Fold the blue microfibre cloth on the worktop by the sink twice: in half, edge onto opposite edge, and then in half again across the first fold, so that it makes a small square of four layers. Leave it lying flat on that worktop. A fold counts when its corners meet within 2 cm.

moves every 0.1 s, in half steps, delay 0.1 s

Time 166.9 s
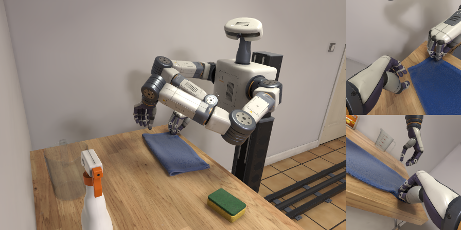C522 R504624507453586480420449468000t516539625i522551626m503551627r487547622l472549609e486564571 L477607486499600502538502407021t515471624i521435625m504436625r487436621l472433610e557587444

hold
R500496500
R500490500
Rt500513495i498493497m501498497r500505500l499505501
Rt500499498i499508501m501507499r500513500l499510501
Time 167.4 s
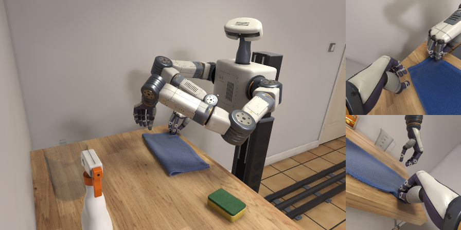C522 R504623507453586480420449468000t516539625i522551626m503551626r487547622l472549609e486563571 L477607486499600502538502407021t515471624i521435625m504436625r487436621l472433610e557587444

Rt499490500i499513500m501512499r500516500l500515500
Rt500488500i499515500m500513500r500511500l500512500
Ri499510499m500509500r500508500l501505499
Ri500504499m500504500l501505499
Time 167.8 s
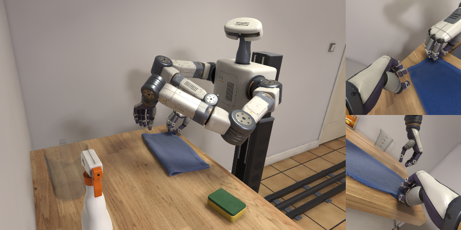C522 R504623507453586480420449468019t515530625i521564626m504564625r487562622l472564610e486563571 L477607486499600502538502407021t515471624i521435625m504436625r487436621l472433610e557587444

Rt500499500i500500499m500500499
Rt500499500m500500499r500502500l500505500
R497498500504500495500t500498500m500500501
R494498498506500487500t500496500i500502501m500502501r500503500l500503500e497480513
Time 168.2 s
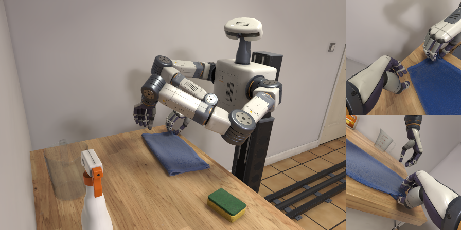C522 R504623507453586480420449468022t515529624i521566625m504566625r487566622l473568609e486563571 L477607486499600502538502407021t515471624i521435625m504436625r487436621l472433610e557587444

R490496497509500476500l500502500e497464523
R490496497511500470500t500495500i500504500m500504499r500504500l500504500e493458531
R493496497513500464500e488474537
R495498496514500463500t500495500i500505500m500505500r500505500l500505500
